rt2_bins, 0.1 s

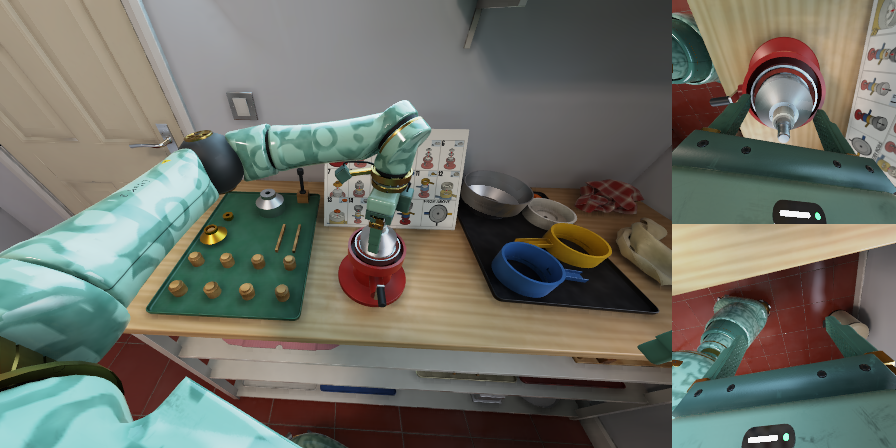R 400 -341 216, 0 0 -100, 37 -93 0, 110. L 499 77 167, 0 0 -100, 100 0 0, 88. Base. Head 23 43. Camera 147 32 508, 67 28 -68, 39 -92 0

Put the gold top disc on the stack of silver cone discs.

0 128 128 128 128 128 128 0 128 128 130 128 128 128 50 128 128 128 128 128
